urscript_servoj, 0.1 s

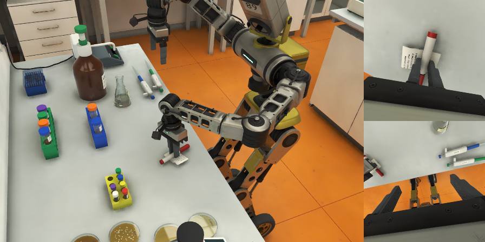R joints 133 20 -110 75 -51 98 -130, 458 -100 275, 0 0 -100, 0 -100 0, 110. L joints 85 34 -87 85 83 -97 70, 497 183 18, -3 12 -99, 33 -94 -12, 16. Torso joints 390. Camera 796 966 871, -29 -71 -64, -93 37 2
servoj([2.3142, 0.3564, -1.9163, 1.3095, -0.8942, 1.7088, -2.2657]) # right
rq_move(0) # right
servoj([1.4896, 0.5869, -1.5109, 1.4819, 1.4541, -1.6914, 1.2284]) # left
rq_move(219) # left
set_torso([0.390])

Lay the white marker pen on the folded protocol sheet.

servoj([1.4963, 0.5896, -1.5062, 1.4852, 1.4591, -1.7003, 1.2283]) # left
rq_move(230) # left
